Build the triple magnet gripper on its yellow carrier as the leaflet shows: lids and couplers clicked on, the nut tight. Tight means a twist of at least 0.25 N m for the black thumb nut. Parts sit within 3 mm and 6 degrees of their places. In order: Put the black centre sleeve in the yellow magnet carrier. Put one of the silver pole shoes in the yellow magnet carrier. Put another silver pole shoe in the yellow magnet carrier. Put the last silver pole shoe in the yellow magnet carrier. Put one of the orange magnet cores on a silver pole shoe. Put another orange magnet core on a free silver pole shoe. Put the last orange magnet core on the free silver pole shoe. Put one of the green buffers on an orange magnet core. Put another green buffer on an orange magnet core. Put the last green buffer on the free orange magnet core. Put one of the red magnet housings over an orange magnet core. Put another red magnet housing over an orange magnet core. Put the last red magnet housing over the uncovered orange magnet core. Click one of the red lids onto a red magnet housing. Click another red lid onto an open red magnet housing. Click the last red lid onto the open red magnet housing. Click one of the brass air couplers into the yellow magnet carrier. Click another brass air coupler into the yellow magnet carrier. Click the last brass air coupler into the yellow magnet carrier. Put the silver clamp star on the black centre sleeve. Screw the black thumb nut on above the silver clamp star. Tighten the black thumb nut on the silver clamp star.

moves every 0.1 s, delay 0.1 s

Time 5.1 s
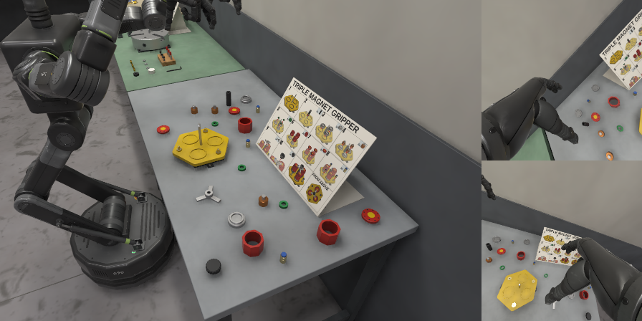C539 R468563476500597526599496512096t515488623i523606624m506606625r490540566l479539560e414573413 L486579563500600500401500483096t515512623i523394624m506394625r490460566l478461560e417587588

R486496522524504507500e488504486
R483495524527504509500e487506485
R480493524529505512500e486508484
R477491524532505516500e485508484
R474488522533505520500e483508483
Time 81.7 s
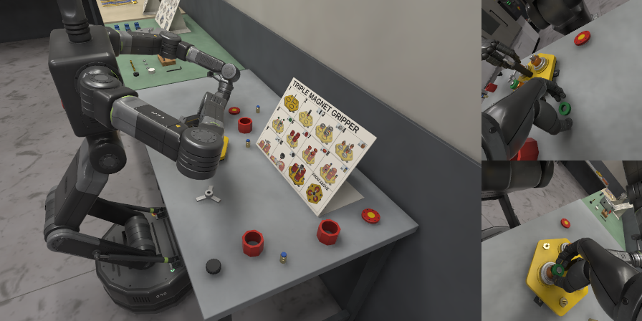C539 R461670485500600500438500579022t514524624i523561625m506561625r490543556l478542551e478609392 L475688545500600500560500580046t515483624i524423626m506423625r490460566l479461559e426621593

hold
Rt500509498i500496499m500495498 Lt500495500i500506500m500506500
R499499501t501500500i500499500m500499500 Lt500489500i500512500m500511500
Rt500499500i500501500m500501500 Lt500488500i500513500m500512500
Rt500499500i500502500m500502500 Lt500489500i500515499m500513500
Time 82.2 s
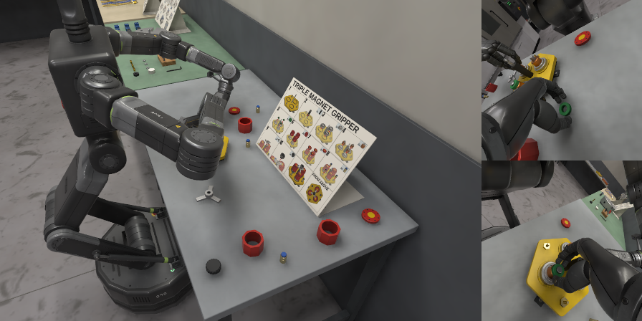C539 R461671485500600500438500579025t515522625i524562625m506562626r490543556l478542551e478609392 L475687544500600500560500580034t515477624i524425626m506430626r490460566l479461559e426621593

R500498500t500499500i500503500m500503500 Lt500490500i499516499m500508500
Rt500498500i500503500m500503500 Lt500503500i499510499m500500499
R500494500t500493500i500510500m500511500r500500503l501498502 Lt500496499i499503499m500504498
R500489498500501500500t500496500r500499504l501498503 Lt501488496i498505497m499507497r500500498l500500498
R505481489500502500500t500499500r500498507l500498506 L500500503t502481495i498508497m499509497r500500497
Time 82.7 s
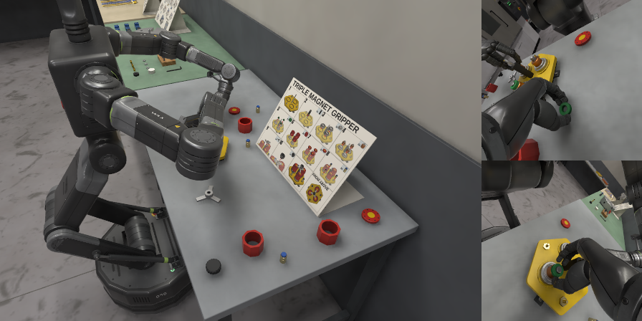C539 R461670485500600500438500579033t515520625i524567625m506567626r490542557l478541552e478609392 L475687544500600500560500580025t515475625i525435627m507434626r490460566l479461559e426621593

R511476478500503500500m500502500 L499496502t502481495i498510497m499510497l501500497
R518476465500505500500t500502500i500501500r500500503 L498490499501501500500r500500497
R521481455500507500500r500500502l501500502 L496483495500502500500r500500497l501500498
R523486450500507500500r500500502 L493477491500504500500l500500498e502487503
R523490450500507500500l501500502 L490475487500506500500r499500497l500500498
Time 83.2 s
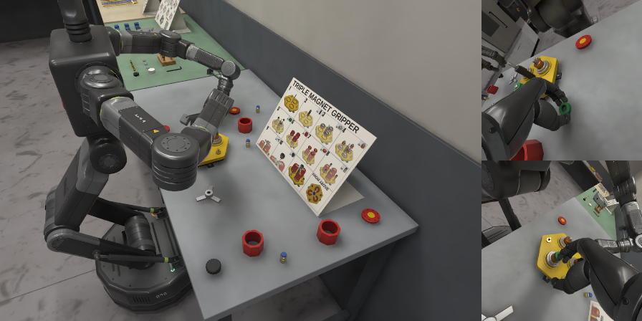C539 R469659468501600501446500584040t515519625i524574625m506574626r490541564l479539558e467603378 L474683544500600500562500579023t515473624i524436626m505435626r491460562l480461555e426619594

R524494450499507500500r500500502l500500501 L488474481500508500500
R524496449499508500500 L486474477500509500500r500500497l500499498
R524497449499508500500 L485475475500510500500
R524498449499507500500 L484477475500510500500
R525500449499507500500 L483478474500511500500r500499498l500499499e510489491
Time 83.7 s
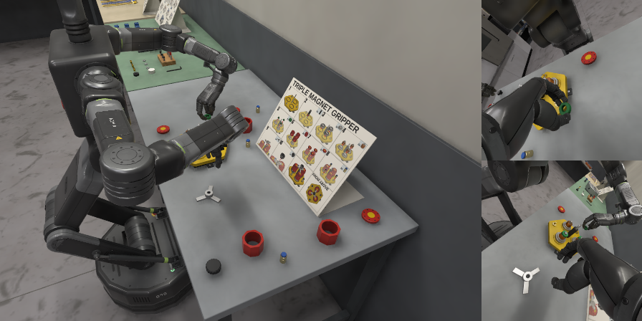C539 R482657442501600501457499590040t515519625i524574625m506574626r490541566l479539559e447598365 L468670533501600501573499568022t515473624i524436626m505435626r490460558l479460553e428613594

R525501450499507500500 L483479473500511500500e511490489
R525503450499508500500 L482481472499512501500e512491487
R525504450500508500500 L482483473499511501500r499499499l500499499
R525506450500507500500 L483486473500511500500
R524507450499507500500 L484489474500511500500
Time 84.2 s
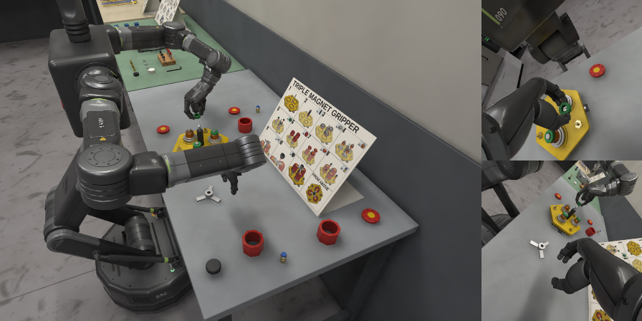C539 R495658415500600501470499595040t515519625i524574625m506574626r490541566l479539559e439596361 L459661518501600500585499552022t515473624i524436626m505435626r490459556l478458551e433608588

R524509451499507500500 L486493477500510500500t501482494r500498499
R524511452499507499500 L488497481500507500500
R521514457499506499500 L491503487499505500500
R517516464499506500500 L494509492499503501500
R511519478 L497513498
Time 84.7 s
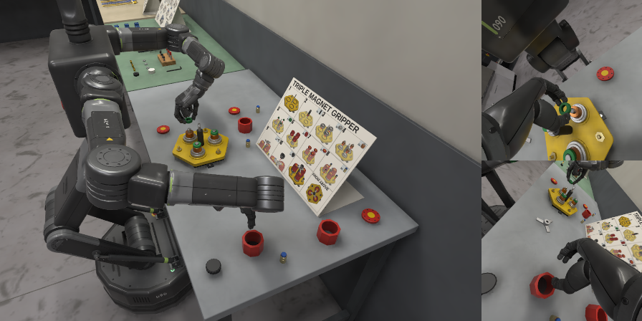C539 R507665390501600501482499598040t515519625i524574625m506574626r490541566l479539559e442597362 L453659508501600500592499540022t515473624i524436626m505435626r490457555l478458551e438608581

R506521489499502500500 L498513501500501500500t501483495e501504497
R502518497 L499510502
R500511500 L499506501
R499505501
hold
